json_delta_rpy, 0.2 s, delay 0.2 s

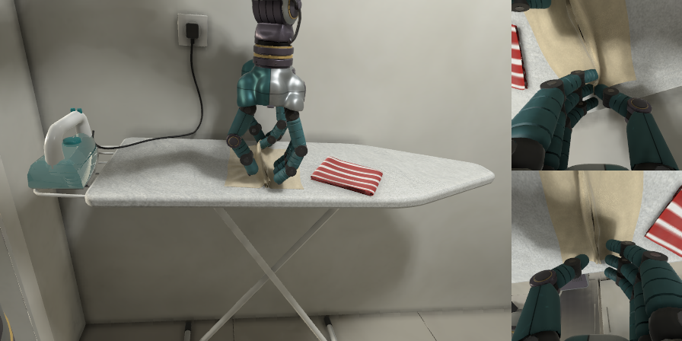R 513 511 930, 2 -1 -100, 99 -14 2, 36, tips 0 -33 232, 37 32 234, 0 31 235, -37 31 235. L 534 721 929, 2 -1 -100, -92 38 -2, 0, tips 0 9 229, 37 -8 233, 0 -18 236, -37 -8 233. Camera 392 -201 1262, 12 89 -43, 99 -10 7

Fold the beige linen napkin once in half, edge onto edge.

{"right": {"position": {"x": 0.2, "y": 0.2, "z": -9.4}, "grip": 0.19}}
